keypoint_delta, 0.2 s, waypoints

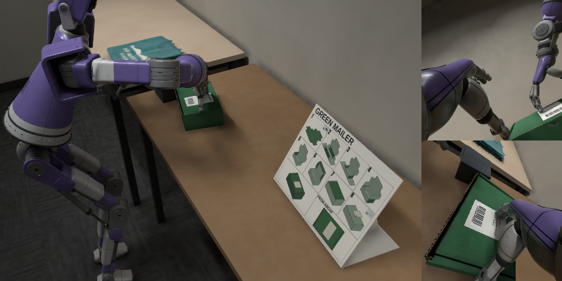R -104 953 1644, 8 100 -4, -3 5 100, 96, tips 15 -26 115, 21 119 116, 4 120 117, -13 120 113. L -283 871 1751, 91 38 18, -37 93 -8, 96, tips 15 12 123, 21 -104 125, 4 -106 126, -13 -107 122. Base. Camera 1818, -4 57 82, 100 7 0

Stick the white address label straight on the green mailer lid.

R501498501498496495499501495t499500499i500500500m499499501r500500500 L500500500t500500500i500499500m500501500r500500500 B500500500
